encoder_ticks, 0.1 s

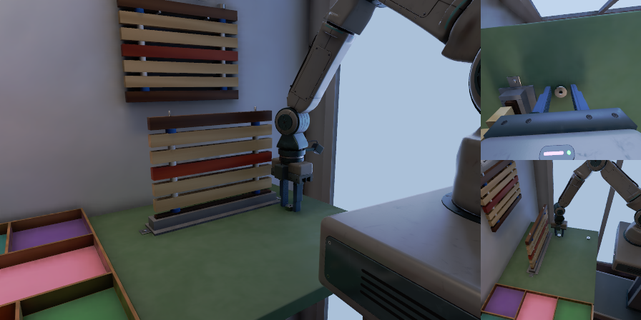R joints 19 53 20 105 -34 29 -71, 556 -26 15, 0 0 -100, -99 -10 0, 38. Torso joints 580. Base. Camera -103 461 315, 87 -45 -21, -46 -89 -1
2259,2649,2276,3240,1657,2374,1240,38,580,0,0,2048

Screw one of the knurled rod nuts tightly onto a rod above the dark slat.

2259,2649,2276,3240,1657,2374,1240,19,580,0,0,2048
